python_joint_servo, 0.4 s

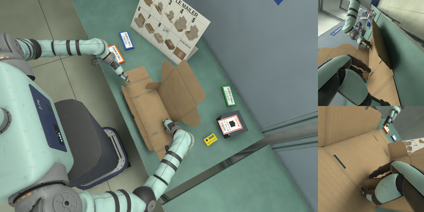R joints 36 27 -39 67 98 -73 -53, 473 -112 14, 10 3 -99, -1 100 3, 12, tips 14 34 102, 16 80 106, 3 38 105. L joints -2 41 -14 103 99 -59 -65, 378 232 51, 37 -19 -91, -21 94 -28, 48, tips 13 2 104, 13 -80 105, 5 -37 62. Torso joints 390. Base. Camera 231 -233 971, 25 24 -94, 89 -44 12
right.servo_j([0.633, 0.467, -0.679, 1.170, 1.718, -1.280, -0.929])
right.gripper.move(0.012)
right.move_thumb(0.014, 0.034, 0.102)
right.move_index(0.016, 0.080, 0.106)
right.move_middle(0.003, 0.038, 0.105)
left.servo_j([-0.030, 0.709, -0.243, 1.794, 1.735, -1.027, -1.134])
left.gripper.move(0.048)
left.move_thumb(0.013, 0.002, 0.104)
left.move_index(0.013, -0.080, 0.105)
left.move_middle(0.005, -0.037, 0.062)
torso.move(0.390)
base.move(0.000, 0.000, 0.000)

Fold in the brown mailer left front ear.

right.servo_j([0.638, 0.447, -0.694, 1.130, 1.688, -1.270, -0.938])
right.gripper.move(0.000)
right.move_thumb(0.014, 0.039, 0.102)
right.move_index(0.017, 0.077, 0.107)
right.move_middle(0.004, 0.036, 0.103)
left.servo_j([-0.224, 0.701, -0.193, 1.871, 1.791, -1.036, -1.339])
left.gripper.move(0.049)
left.move_thumb(0.013, 0.002, 0.103)
left.move_middle(0.005, -0.037, 0.063)
